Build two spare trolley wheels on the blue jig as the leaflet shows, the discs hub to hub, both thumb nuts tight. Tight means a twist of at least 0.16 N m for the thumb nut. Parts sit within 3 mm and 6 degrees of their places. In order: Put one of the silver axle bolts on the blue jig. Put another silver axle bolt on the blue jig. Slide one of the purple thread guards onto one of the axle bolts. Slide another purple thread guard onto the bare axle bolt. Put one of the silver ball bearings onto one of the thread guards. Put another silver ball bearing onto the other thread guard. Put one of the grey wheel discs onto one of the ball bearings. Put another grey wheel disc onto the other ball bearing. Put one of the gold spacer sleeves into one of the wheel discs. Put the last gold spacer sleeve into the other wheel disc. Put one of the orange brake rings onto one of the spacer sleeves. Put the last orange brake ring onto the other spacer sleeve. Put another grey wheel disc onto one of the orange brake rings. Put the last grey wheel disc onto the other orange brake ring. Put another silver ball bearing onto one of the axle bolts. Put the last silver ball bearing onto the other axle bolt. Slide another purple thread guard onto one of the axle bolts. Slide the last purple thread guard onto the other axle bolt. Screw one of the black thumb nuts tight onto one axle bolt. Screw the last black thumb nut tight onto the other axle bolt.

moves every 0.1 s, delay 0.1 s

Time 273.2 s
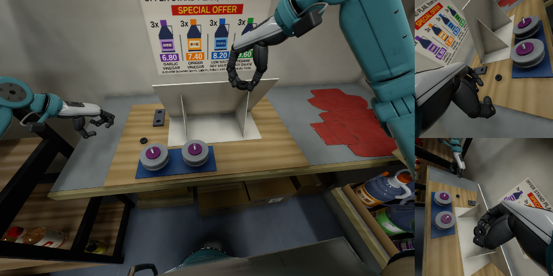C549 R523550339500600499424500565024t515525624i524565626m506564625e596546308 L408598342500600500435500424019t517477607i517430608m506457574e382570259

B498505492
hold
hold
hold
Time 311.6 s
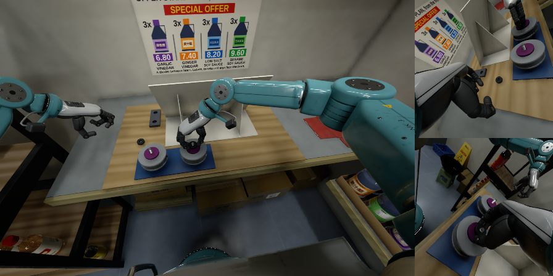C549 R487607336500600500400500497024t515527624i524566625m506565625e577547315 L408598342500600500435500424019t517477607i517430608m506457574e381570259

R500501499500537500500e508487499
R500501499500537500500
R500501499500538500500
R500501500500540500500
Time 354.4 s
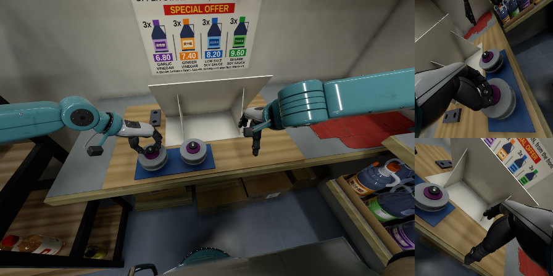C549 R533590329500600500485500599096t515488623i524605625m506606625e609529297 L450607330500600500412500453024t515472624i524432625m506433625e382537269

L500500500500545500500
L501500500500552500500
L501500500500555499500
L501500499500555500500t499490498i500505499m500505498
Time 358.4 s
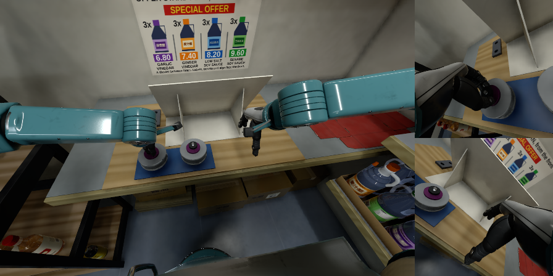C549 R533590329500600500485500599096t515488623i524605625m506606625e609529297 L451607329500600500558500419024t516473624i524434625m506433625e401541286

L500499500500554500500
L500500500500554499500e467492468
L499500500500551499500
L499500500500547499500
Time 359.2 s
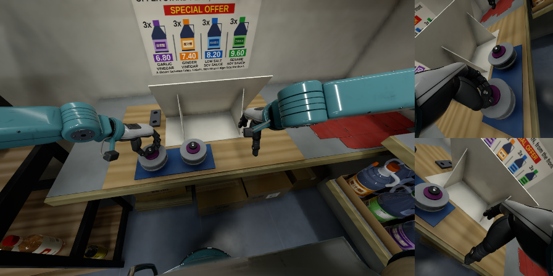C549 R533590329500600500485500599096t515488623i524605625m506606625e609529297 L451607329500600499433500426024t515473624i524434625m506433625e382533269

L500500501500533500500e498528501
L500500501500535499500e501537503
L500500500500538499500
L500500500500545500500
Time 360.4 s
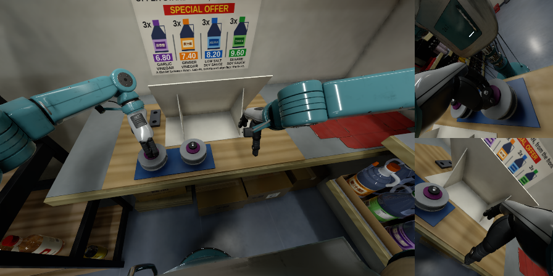C549 R533590329500600500485500599096t515488623i524605625m506606625e609529297 L451607329502600499442501581029t516476625i524433625m506432625e409549290

Lt499504500i500495500m500495500
Lt499505500
L500500500500495501500t500503500
L499500500500476501500
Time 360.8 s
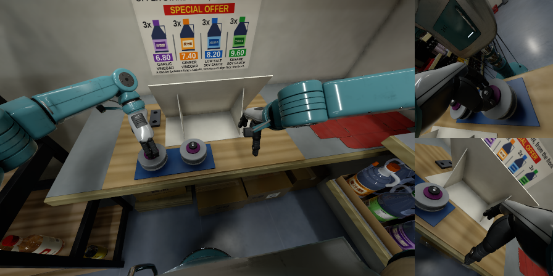C549 R533590329500600500485500599096t515488623i524605625m506606625e609529297 L451607330501600500442501581037t515479625i524428625m506427626e410549290

L499501500500457500500e461499478
L499500500500447500500
L499499500500445500500
L500499500500445499500e460493466
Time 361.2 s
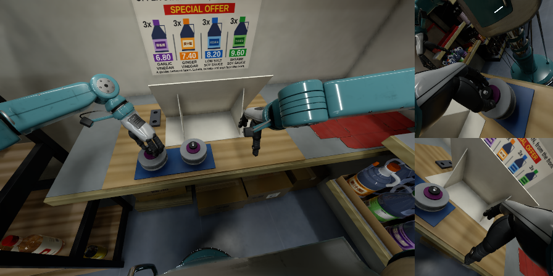C549 R533590329500600500485500599096t515488623i524605625m506606625e609529297 L451607330499600500405499533038t515480625i524427625m506427626e397548283

L500500499500447499500
L500500500500454499500e477483476
L500500500501460499500
L500499500501463500500e491478489
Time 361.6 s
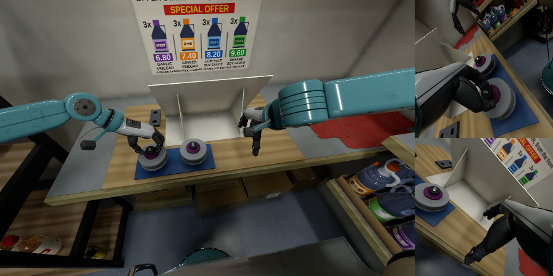C549 R533590329500600500485500599096t515488623i524605625m506606625e609530297 L450607330499600499407499462038t515480625i524427625m506427626e384544271

L501500499500464499500e494488493
L501500499500465499500e495506494
L501501499499464500500e496522495
L500499501500457500500e503530501
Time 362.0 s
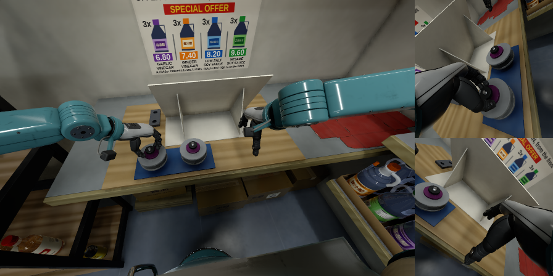C549 R533590329500600500485500599096t515488623i524605625m506606625e609529297 L451607329500600499438499421038t515480625i524427625m506427626e380540267

L499499501501450500500
L500499502501446500500
L500500502501445500500t500495500i500502500m500503500
L500500501500445501500t500493500i500504500m500505500e536510533
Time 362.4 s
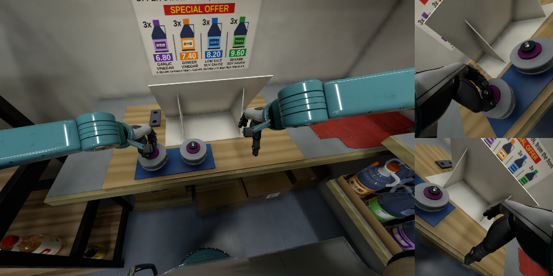C549 R533590329500600500485500599096t515488623i524605625m506606625e609529297 L451607330501600500506499400038t515480625i524427625m506427626e384550271

L500500500500445501500i500504500m500505500
L501500499499445501500t500494500i500504500m500506500e542500532
L501501499499446501500t500500499i500504500m500506499e543483531
L500500500499446501500i500505500m500501499e542472528
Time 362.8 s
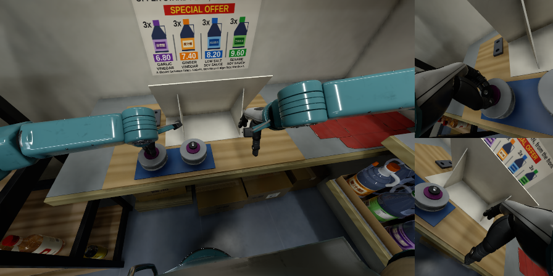C549 R533590329500600500485500599096t515488623i524605625m506606625e609529297 L451607329502600500576499435027t515474625i524432625m506432626e400554284

L500500500499452501500t501494499i499501500m500502499e536481520
L500499500499489501500t502486497i499502499m500504498
L500499500500530501500t503481496i499504499m500507498
L499500499500550500500i499507498m500508497e468484485
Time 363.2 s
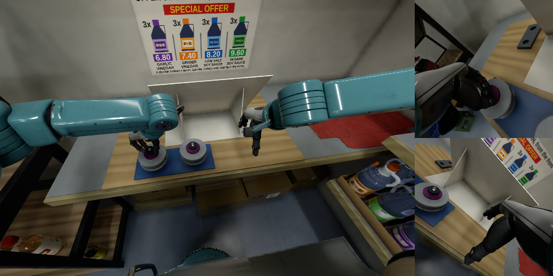C549 R533590329500600500485500599096t515488623i524605625m506606625e609529297 L451607330501600500594499466025t515473624i524432625m506433625e411546291

L499500499500554500500t501484496
L500500500500554500500t499485496
L500500500500554500500e461489471
L500500500500555500500
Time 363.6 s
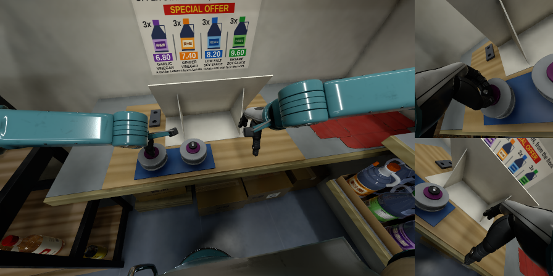C549 R533590329500600500485500599096t515488623i524605625m506606625e609529297 L451607329500600500543500410024t517472624i524432625m507433625e397541283

L500500500500554500500
L500500501500551499500e476490474
L499500500500548499500
L499500500500542499500
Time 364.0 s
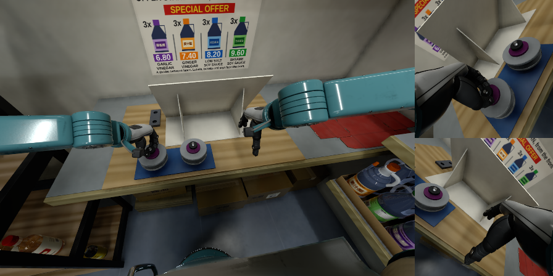C549 R533590329500600500485500599096t515488623i524605625m506606625e609529297 L451607329500600499469499405024t516472624i524432625m507433625e384537271

L500500501500535499500
L500500501500531499500
L500500501500531500500e501505502
L500500501501533500500e499524501
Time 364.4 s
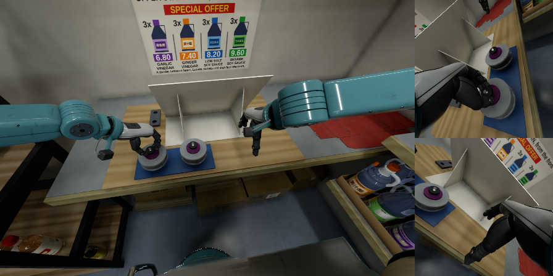C549 R533590329500600500485500599096t515488623i524605625m506606625e609529297 L450607329500600499426500432024t516472624i524432625m507433625e382532269

L500500501500535500500e501536503
L500500500500537500500
L501500500500544500500t498485496
L501500500500551500500
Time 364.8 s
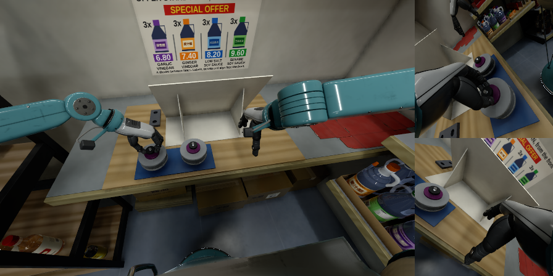C549 R533590329500600500485500599096t515488623i524605625m506606625e609529297 L450607330500600500402500478024t516472624i524432625m507433625e384544271

L501500500500555500500
L501500500500555500500t499488497i499505499m500506498
L501500499500555500500t500496499i500502499m500502499e546501532
L501500499500551500500t501500500i500499500m500499500
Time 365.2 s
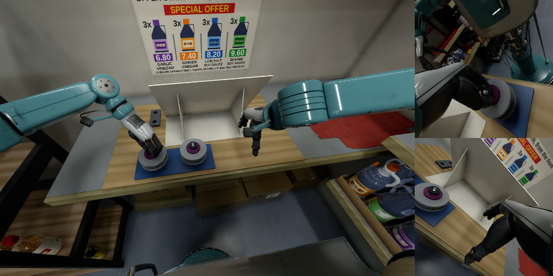C549 R533590329500600500485500599096t515488623i524605625m506606625e609529297 L451607330501600500415501553025t515472625i524433625m507433625e397549283

L501500500500533501500t501501500i500498500
Lt500501500i500497500m500498500
L499500499t499501500i500497500m500497500
Lt499505499i500495500m500495500
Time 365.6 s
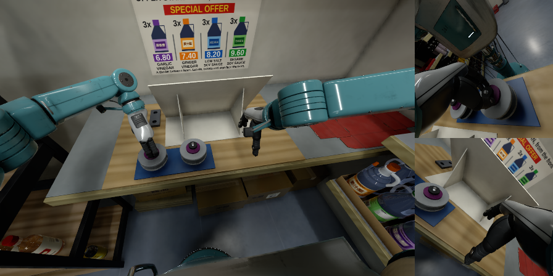C549 R533590329500600500485500599096t515488623i524605625m506606625e609529297 L451607330501600499442501581029t516475625i524430625m507431625e410549290

Lt499506499i500497500
hold
L500500500500497500500t500501500
L500500500500479501500
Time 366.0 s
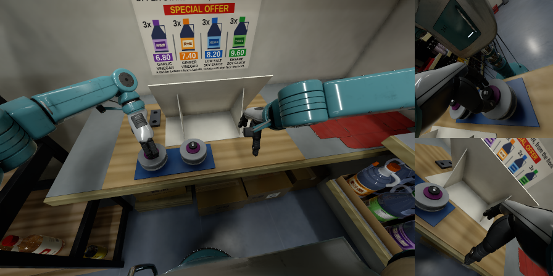C549 R533590329500600500485500599096t515488623i524605625m506606625e609529297 L451607329501600500442501581039t515481624i524427625m507427625e409549290

L499501500500458501500e463499479
L499500500500447500500
L499499500500445499500e455495467
L500500500500445499500
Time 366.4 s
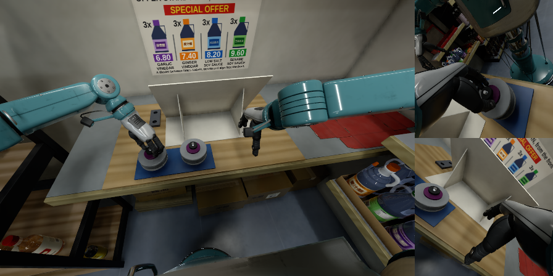C549 R533590329500600500485500599096t515488623i524605625m506606625e609529297 L451607330499600500406499534038t515480624i524427625m507427625e397549283

L500500500500447499500
L500499500501453499500e476482476
L500499500501459500500
L501499500500463500500
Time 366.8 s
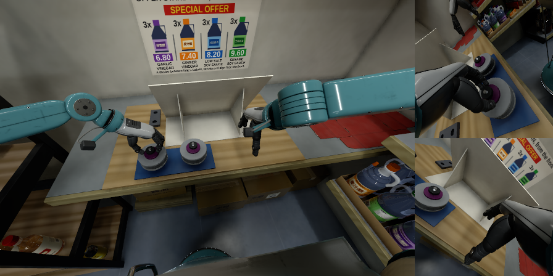C549 R533590329500600500485500599096t515488623i524605625m506606625e609529297 L450607330499600500407499463038t515480624i524427625m507427625e384544271

L501500499500465499500
L501500499500465499500e495505493
L501500499500464499500e496522494
L500500500500458500500e501529500
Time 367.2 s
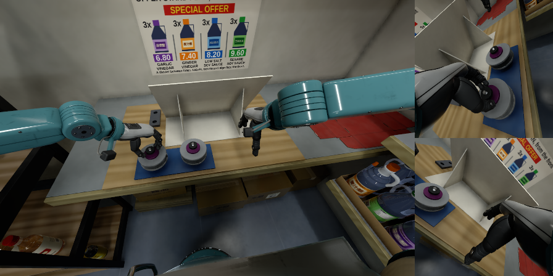C549 R533590329500600500485500599096t515488623i524605625m506606625e609530297 L451607329500600499437499422038t515480624i524427625m507427625e381540267

L499500501500450500500
L500499502501446500500
L500499502501445500500t500498500i500501500m500502500
L500500501500445501500t500495500i500504500m500505500
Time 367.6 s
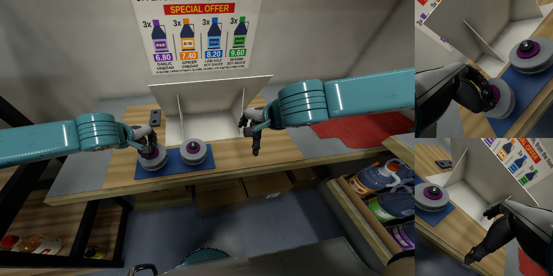C549 R533590329500600500485500599096t515488623i524605625m506606625e609529297 L451607329501600500504500400038t515480624i524427625m507427625e384549271

L500500500500445501500e540511533
L501501500499445501500t500496500i500504500m500505500e542500532
L501500500499446501500t500496500i500504500m500505500e543485531
L500500500499446501500t500501500i500504500m500505500e543474528
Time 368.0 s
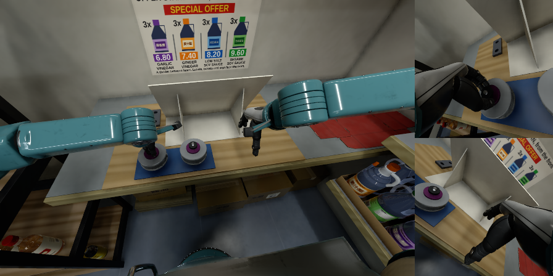C549 R533590329500600500485500599096t515488623i524605625m506606625e609529297 L451607330502600500575499433029t515475624i524431625m507432625e399554283

L500499500499450502500i500504500m499500500e538480521
L500499500499485501500t501497499i499500500m500502499
L500500500499526500500t501489498i499502499m500504498
L499500499500549500500t501484496i499505498m500508497e470484486
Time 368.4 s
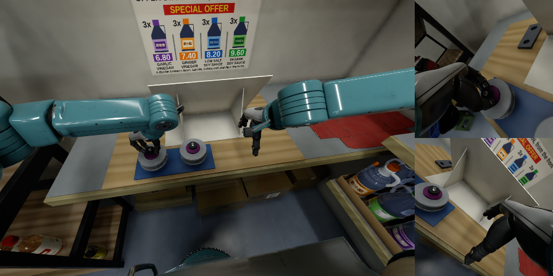C549 R533590329500600500485500599096t515488623i524605625m506606625e609529297 L451607330501600500595499468028t515475624i524433625m506433626e411546291

L500500499500554500500t501486497
L500499500500555500500t500485496i499507498m499508497
L500499500500555500500e460488471
L499499499500554500500
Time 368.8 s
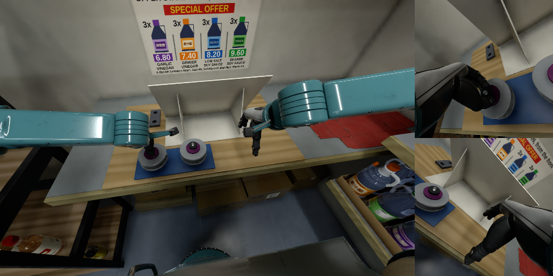C549 R533590329500600500485500599096t515488623i524605625m506606625e609529297 L451607330500600499545499411025t516473624i523434625m506433625e397541283

L499500500500554500500e466491468
L499500500500551499500
L499500500500548499500e483488480
L499500500500543499500t499486496
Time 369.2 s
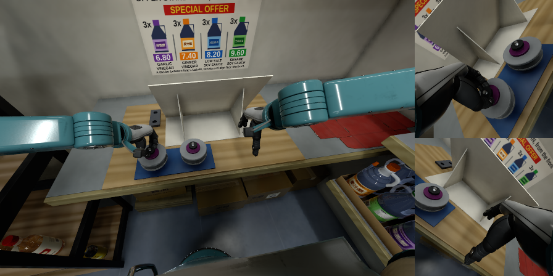C549 R533590329500600500485500599096t515488623i524605625m506606625e609529297 L451607329500600499471499404025t516473624i523434625m506433625e384537272

L499500500500536499500
L499500501500531499500
L499500502500530500500
L500500502500531500500e499521501
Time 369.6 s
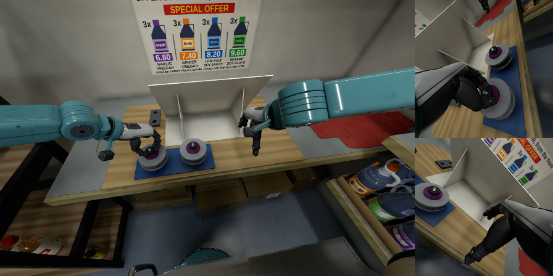C549 R533590329500600500485500599096t515488623i524605625m506606625e609529297 L451607329500600499427500432025t516473624i523434625m506433625e382532269

L500500501500534500500t498487497e499536501
L499500500500536499500
L500500500500542499500
L500500501501549500500
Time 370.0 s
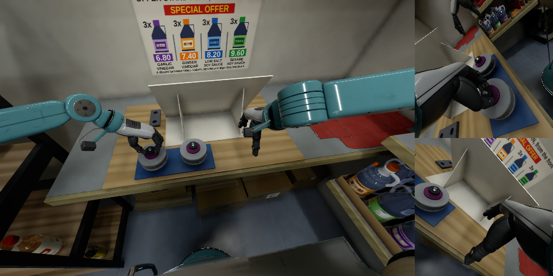C549 R533590329500600500485500599096t515488623i524605625m506606625e609529297 L450607329500600499403500476025t515473624i523434625m506433625e383543271

L501500501501554500500
L501500501501555500500t499488497i500505499m500507498
L501500500500555500500t500495499i500502500m500503499
L501500500500553501500t500501500i500499500m500499500e547497529
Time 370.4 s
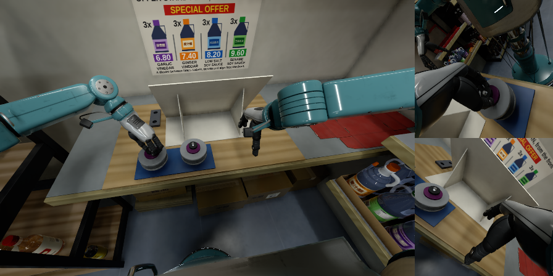C549 R533590329500600500485500599096t515488623i524605625m506606625e609529297 L451607329501600500414501550025t515474624i523434625m506433625e396549282

L501500500500537501500t500501500m500499500
Lt500501500i500498500m500498500
Lt499501500i500497500m500497500
L499500500501501502500t499503500i500496500m500496500
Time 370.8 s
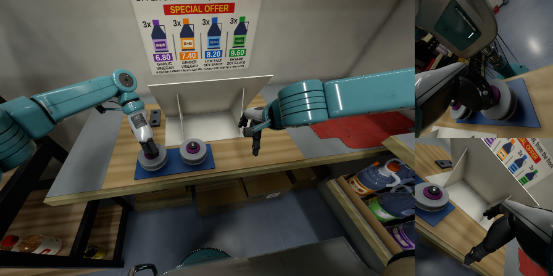C549 R533590329500600500485500599096t515488623i524605625m506606625e609529297 L451607329502600499442502581029t516476624i523433625m506432625e409549290

Li500498500
hold
L500500501500499500500i500499500m500498500
L499500501500484500500i500498500
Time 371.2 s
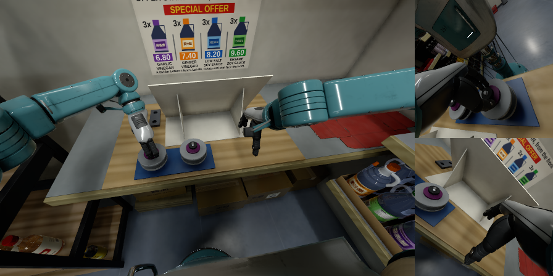C549 R533590329500600500485500599096t515488623i524605625m506606625e609529297 L451607329500600500443500582035t515479624i523430625m506428625e410548290

L500500500500463500500
L499500499500449500500e455499473
L499500499500446500500i500499501m501500500
L499500500500445500500
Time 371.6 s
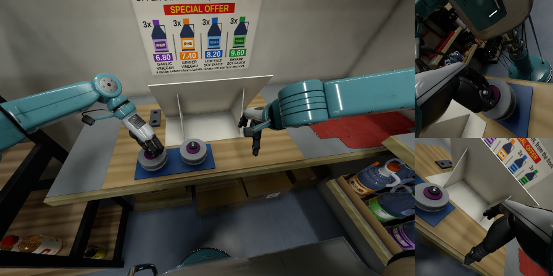C549 R533590329500600500485500599096t515488623i524605625m506606625e609529297 L451607329500600500408500540037t515479624i523428625m506427625e399549284

L500500500500445499500e464490467
L500500500500450499500
L500499500500458499500e483479482
L500500500500463499500
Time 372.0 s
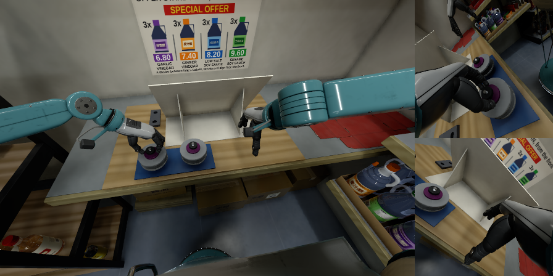C549 R533590329500600500485500599096t515488623i524605625m506606625e609529297 L450607330499600499406499467037t515479624i523427626m507427625e384545272

L500500499500465500500
L501500498500466500500e495499493
L501500499500466499500e495514494
L500501500500461500500e498528497
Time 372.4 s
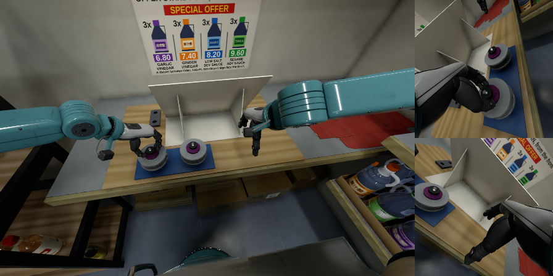C549 R533590329500600500485500599096t515488623i524605625m506606625e609530297 L451608329500600499433499425037t515479624i523427626m507427625e381539268

L500500501500453500500
L500499502501447500500
L500499502501445500500
L500499501500445501500t500495500i500507500m500505500
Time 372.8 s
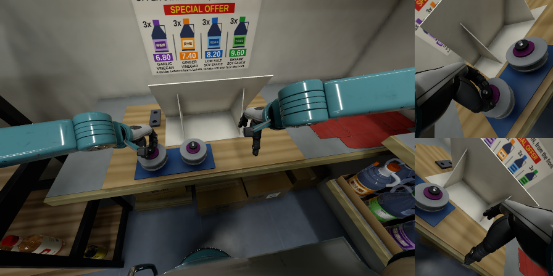C549 R533590329500600500485500599096t515488623i524605625m506606625e609529297 L451607329501600499496499400037t515479624i523427626m507427625e383548270

L500500500500445501500
L501501500500446501500t500495500i500507500m500505500e542508532
L501501499499446501500t500496500i500507499m500505500e543492531
L500500500499446501500t501501500i500502499m500505500e543477529
